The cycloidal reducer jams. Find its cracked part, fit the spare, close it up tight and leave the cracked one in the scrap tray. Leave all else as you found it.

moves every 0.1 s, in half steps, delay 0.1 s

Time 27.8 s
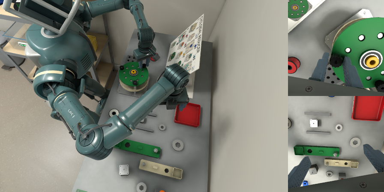C559 R528659326500600500600500505110e470625284 L507692409500600499411500454030e487639482

hold
hold
hold
L500500500500492500500
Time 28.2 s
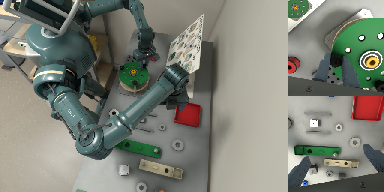C559 R528659326500600500600500505110e470625284 L507692409500600499411500454023e487639482

L500500500500454500494e498488502
L500500500500414500500
L500500500500396500500
L500500500500394500500
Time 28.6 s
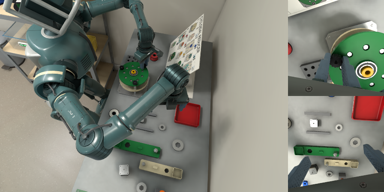C559 R528659326500600500600500505110e470626284 L507692409500600499440499420023e486637482

L500500500500392500500e498486500
L500500500500392500500
L500500500500392500500
L500500500500392500500e498488498
